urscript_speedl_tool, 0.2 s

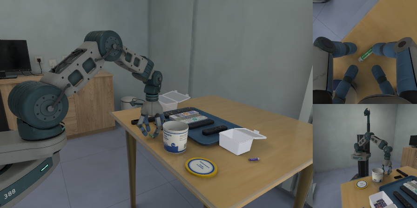R -18 412 873, 0 100 0, 85 0 52, 47, tips 0 -33 156, 32 0 156, 0 33 156, -33 0 156. Camera 443, 0 30 95, 100 -1 0

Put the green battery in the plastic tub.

speedl(in_tool([0.002, 0.005, 0.019, 0.00, 0.00, 0.00]), a=5)
rq_move(180)
set_thumb([0.000, -0.001, 0.003])
set_index([0.004, 0.000, 0.002])
set_middle([0.000, 0.007, 0.004])
set_ring([-0.007, 0.000, 0.004])
